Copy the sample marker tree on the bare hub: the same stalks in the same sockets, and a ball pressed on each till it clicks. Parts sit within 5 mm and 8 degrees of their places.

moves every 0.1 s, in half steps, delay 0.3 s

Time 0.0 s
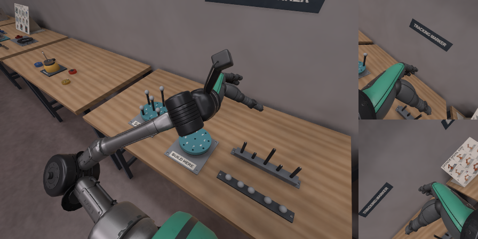C546 R608547295473517595596506527096t515488623i521606624m504606625r487607622l472604602e654586207 L546563336591537517517503402096t515512623i521394624m504394625r487393622l472396602e436594297

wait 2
Ri501500500r500489501l500498501
Ri502500500m501500500r500458494l502476507
Ri502500500m502500500r502437467l506446496
Rr503451448l507440468
Rl505463455
Rl501490465
Rl500500486
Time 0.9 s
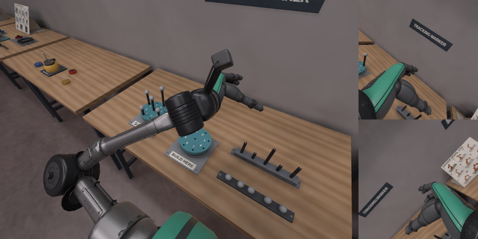C546 R608547295473517595596506527096t515488623i523605624m505606625r489549601l476561605e654586207 L546563336591537517517503402096t515512623i521394624m504394625r487393622l472396602e436594297

Rr500500495l500501495
Rl500501497 B500501500
Rl501500498 B498504500
B497508500
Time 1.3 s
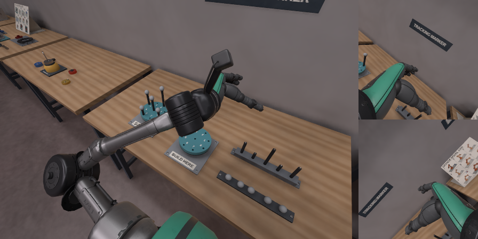C546 R608547295473517595596506527096t515488623i523606624m506606625r490540570l478538562e654586207 L546563336591537517517503402096t515512623i521394624m504394625r487393622l472396602e436594297

B495513500
B493517500
B492521500
B491525500
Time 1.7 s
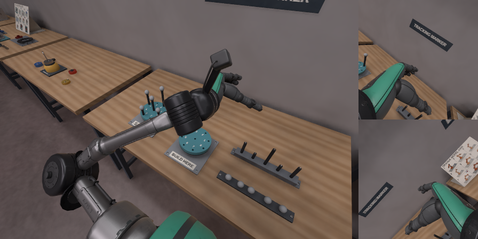C546 R606547295473516595596506527096t515488623i523606624m506606625r490540566l479539560e651586207 L544563336591537517517504402096t515512623i521394624m504394625r487393622l472396602e433594298

B489529499
L498500502 B487532499
B486536500
R496498499 B485539500
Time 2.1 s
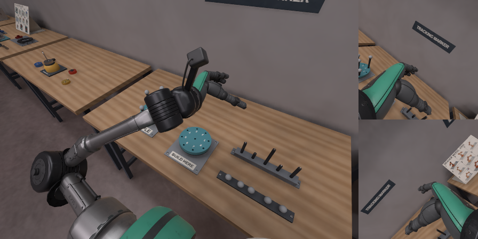C546 R596547298473517595596506527096t515488623i523606624m506606625r490540566l479539560e640586210 L534563339591537517517503402096t515512623i521394624m504394625r487393622l472396602e422594301

B484542500
B483544500
B482546500
B481548499
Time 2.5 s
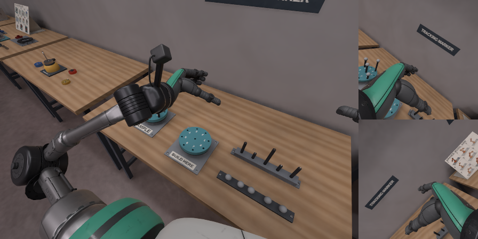C546 R582547301473517595596506527096t515488623i523606624m506606625r490540566l479539560e628586213 L520563343591537517517503402096t515512623i521394624m504394625r487393622l472396602e410594304

B481550499
B481551500
B480551500
B480552500
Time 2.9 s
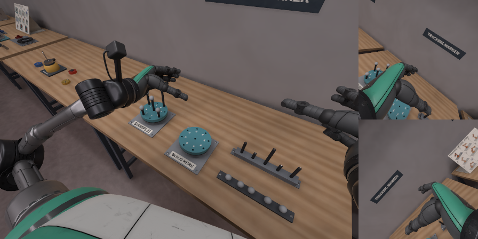C546 R559547307473517595596506526096t515488623i523606624m506606625r490540566l479539560e602586220 L497563349591537517517503402096t515512623i521394624m504394625r487393622l472396602e384594311

B480552499
B480552499
B480551500
B481550500
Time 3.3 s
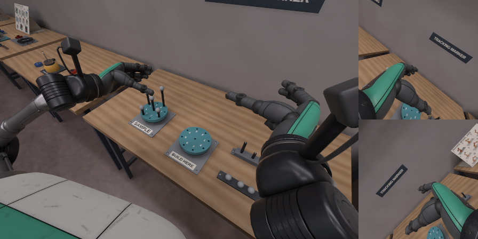C546 R536547313473517595596506526096t515488623i523606624m506606625r490540566l479539560e579586226 L474563355591537517517503402096t515512623i521394624m504394625r487393622l472396602e361594317

B481548500
B482547500
B483545500
B484543499
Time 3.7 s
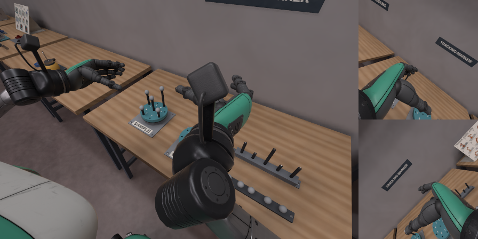C546 R516547319473517595596506526096t515488623i523606624m506606625r490540566l479539560e563586230 L454563360591537517517503402096t515512623i521394624m504394625r487393622l472396602e344594321

B484540499
B485537500
B487533500
B489530500
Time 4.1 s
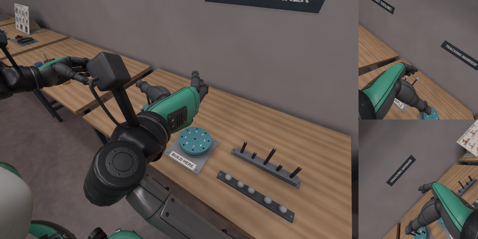C546 R496547324473517595596506526096t515488623i523606624m506606625r490540566l479539560e543586235 L434563365591537517517503401096t515512623i521394624m504394625r487393622l472396602e325594327

B490527500
B491523500
B493518500
B494514500
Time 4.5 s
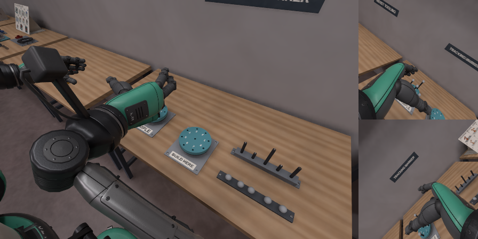C546 R479547328473517595596506526096t515488623i523606624m506606625r490540566l479539560e525586240 L418563369591537517517503401096t515512623i521394624m504394625r487393622l472396602e307594332

B496510500
B498506500
hold
hold
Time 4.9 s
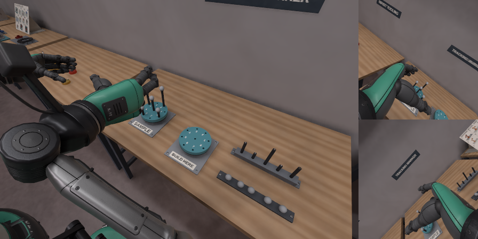C546 R471547330473517595596506526096t515488623i523606624m506606625r490540566l479539560e518586241 L410563371591537517517503401096t515512623i521394624m504394625r487393622l472396602e300594333

hold
hold
hold
hold
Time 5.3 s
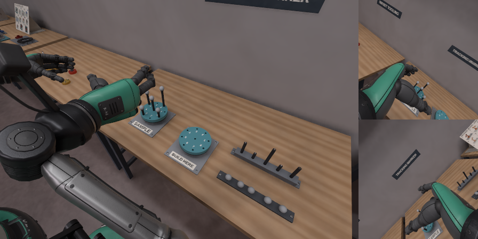C546 R471547330473517595596506526096t515488623i523606624m506606625r490540566l479539560e517586242 L409563372591537517517503401096t515512623i521394624m504394625r487393622l472396602e299594334

hold
hold
hold
L503500496498502498500
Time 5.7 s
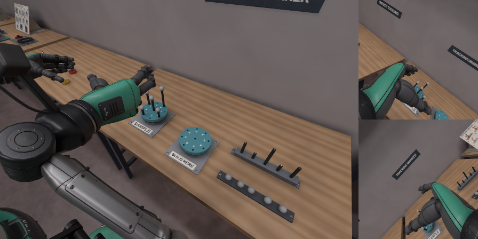C546 R471547330473517595596506526096t515488623i523606624m506606625r490540566l479539560e517586242 L409563372591537517517503401096t515512623i521394624m504394625r487393622l472396602e299594334

L507500493493504495500
L513500488486508489500
L518500483479512484500
L523498478473514480500
L528496471466518475500
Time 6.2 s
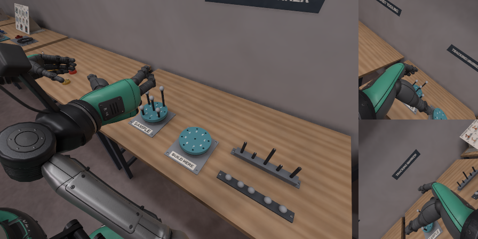C546 R471547330473517595596506526096t515488623i523606624m506606625r490540566l479539560e517586242 L411563370593534512514498401096t515512623i521394624m504394625r487393622l472396602e299594334

L531492465457520469500e505508505
L530484461450522466500e507512507
L529474459444524462500e507510507
L527468458435526457500e507512505
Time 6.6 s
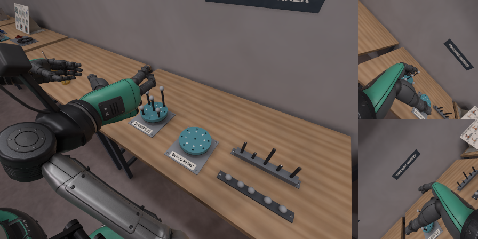C546 R471547330473517595596506526096t515488623i523606624m506606625r490540566l479539560e517586242 L416562365598520496501477403096t515512623i521394624m504394625r487393622l472396602e300594334

L524458462425526455500e507510507
L517446467418528453500e507508507
L511438476412528452500e507508507
L502432488404528450500e509510508
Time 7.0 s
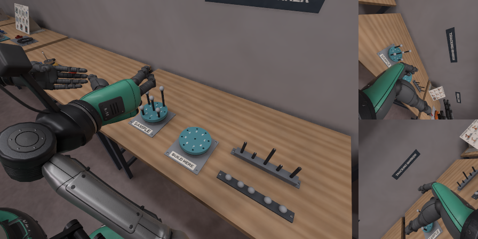C546 R471547330473517595596506526096t515488623i523606624m506606625r490540566l479539560e517586242 L422555355596485477472441424096t515512623i521394624m504394625r487393622l472396602e301596335

L495426503396528449500e512512511
L490428520390528450500e510512510
L486432540385528453500e514508513
L484442558381530454500e514506513
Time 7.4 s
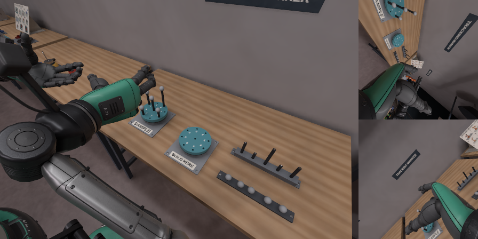C546 R471547330473517595596506526096t515488623i523606624m506606625r490540566l479539560e517586242 L424539351578439485437425481096t515512623i521394624m504394625r487393622l472396602e302596337

L483456574378530455500
L484474589374528457500
L488492600370528456500
L491502608369528453500
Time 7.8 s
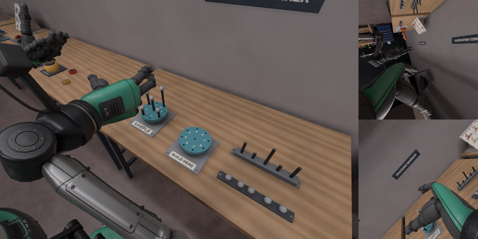C546 R471547330473517595596506526096t515488623i523606624m506606625r490540566l479539560e517586242 L420525362554423534420465549096t515512623i521394624m504394625r487393622l472396602e305597339

L495508607375528453500
L505518599381528452500
L524534586381528452500e544506533
L546554574379530453500e548500534
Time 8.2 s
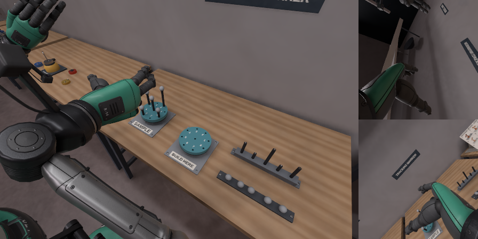C546 R471547330473517595596506526096t515488623i523606624m506606625r490540566l479539560e517586242 L417525388549471582440557556096t515512623i521394624m504394625r487393622l472396602e310598344

L570570559378530455500e556496536
L588582538381528462500e562494535
L600590518386524469500e565490533
L606592499395520475500e566486529
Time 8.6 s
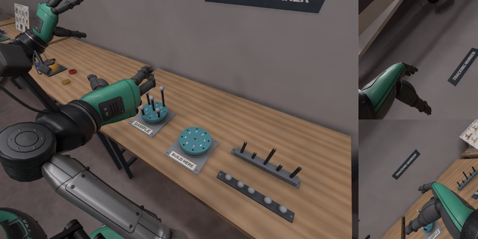C546 R471547330473517595596506526096t515488623i523606624m506606625r490540566l479539560e517586242 L425535403564517575470595504096t515512623i521394624m504394625r487393622l472396602e317599349

L603592484403512483500e564484527
L595586474413506489500e561480522
L584578470422502495500e558478518
L570566467433498499500e551476512
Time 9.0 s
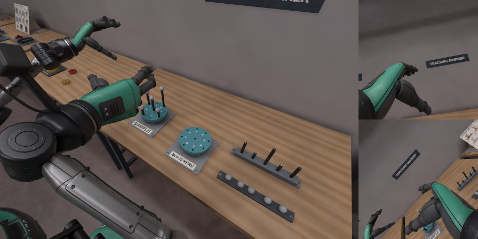C546 R471547330473517595596506526096t515488623i523606624m506606625r490540566l479539560e517586242 L450557404582549528484568429096t515512623i521394624m504394625r487393622l472396602e334596357

L558560467445494501500e545476509
L545552470455492503500e535478507
L533544478464492505500e534482505
L524534482472492507500e526484503
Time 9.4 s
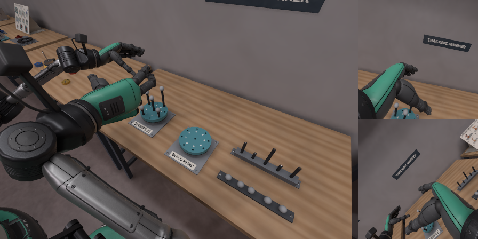C546 R471547330473517595596506526096t515488623i523606624m506606625r490540566l479539560e517586242 L464572397584555503484529406096t515512623i521394624m504394625r487393622l472396602e343592360

L517522487479494504500e518486502
L510514490487496502500e510492502
L505504495496498501500
hold
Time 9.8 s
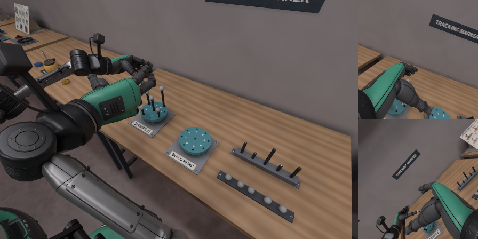C546 R471547330473517595596506526096t515488623i523606624m506606625r490540566l479539560e517586242 L471580392582557494490504401096t515512623i521394624m504394625r487393622l472396602e349588361

hold
hold
L498500500
Ri500498501
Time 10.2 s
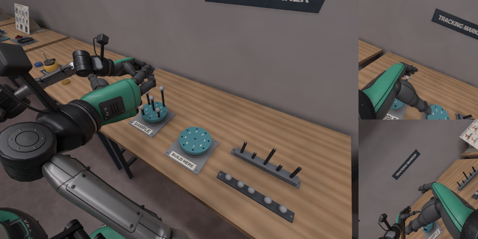C546 R471547330473517595596506526096t515488623i523606624m506606625r490540566l479539560e517587242 L472582391582557492491500400096t515512623i521394624m504394625r487393622l472396602e351587361

R508506500498502500500t500505501i500494501m500495500
R523518498496504499500
R544532496490510500500t500504501m500495500
R562546494484518501500t500505501i500499500m500499500l500501500
R571554494478524500500t500502500m500498500
R570552496476526497500
